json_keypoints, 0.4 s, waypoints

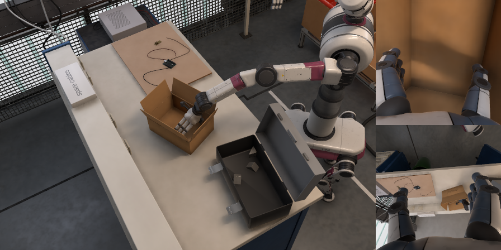R 459 -170 1336, 22 22 -95, -71 71 0, 126, tips 0 -75 145, 23 74 147, 0 74 147, -23 74 147. L 752 445 936, 41 7 -91, -35 -91 -23, 126, tips 0 81 142, 23 -80 143, 0 -81 143, -23 -81 143. Camera 310 1576 2525, 22 -57 -79, -96 -28 -7
{"right": {"points": [433.0, -197.1, 1449.5, 511.0, -222.1, 1335.3, 407.8, -118.7, 1335.7], "thumb": [0.0, -75.3, 145.1], "index": [23.0, 73.7, 146.7], "middle": [0.0, 73.7, 146.7], "ring": [-23.0, 73.6, 146.7]}, "left": {"points": [703.1, 437.1, 1044.8, 726.4, 378.8, 919.2, 778.2, 511.4, 952.2], "thumb": [0.0, 81.0, 141.8], "index": [23.0, -80.4, 143.1], "middle": [0.0, -81.0, 142.6], "ring": [-23.0, -81.0, 143.1]}}

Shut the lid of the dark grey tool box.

{"right": {"points": [433.0, -197.1, 1449.6, 510.9, -222.1, 1335.4, 407.7, -118.7, 1335.8], "index": [23.0, 73.6, 146.8]}, "left": {"points": [690.8, 444.9, 1120.5, 715.8, 390.4, 996.4, 763.8, 513.4, 1025.9], "thumb": [0.0, 68.6, 145.3], "index": [23.0, -59.5, 146.3], "middle": [0.0, -61.7, 146.7], "ring": [-23.0, -61.5, 146.9]}}
